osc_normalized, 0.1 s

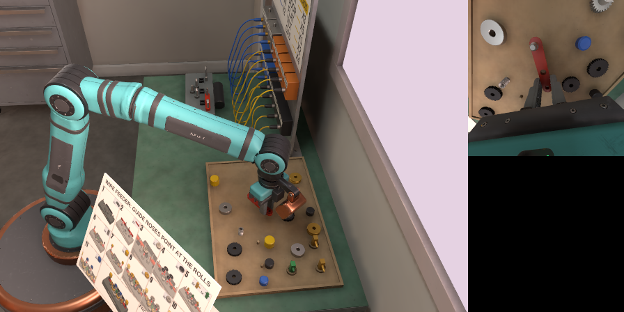R 619 -487 58, 0 0 -100, 96 28 0, 18. Base. Camera 192 -1101 1018, 32 63 -71, 90 -44 2

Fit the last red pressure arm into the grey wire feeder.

[-0.055, 0.124, 0.036, -0.001, -0.001, 0.060, 0.99, 0.000, 0.000, 0.000]
